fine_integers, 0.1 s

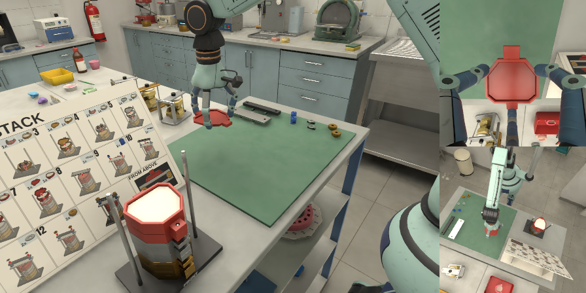R 531 112 148, 0 -1 -100, 50 86 0, 92, tips 0 -49 146, 41 22 146, -59 33 148. Base. Camera 49 588 476, 59 -61 -53, -74 -67 -5
53070,11185,14758,8166,30276,-67,9248,0,-4873,14605,4075,2234,14609,-5916,3255,14772,0,0,0

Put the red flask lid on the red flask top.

50625,15487,16934,8170,30321,-15,7775,0,-1904,13859,17,129,12907,-1110,583,14073,-19,1,-1
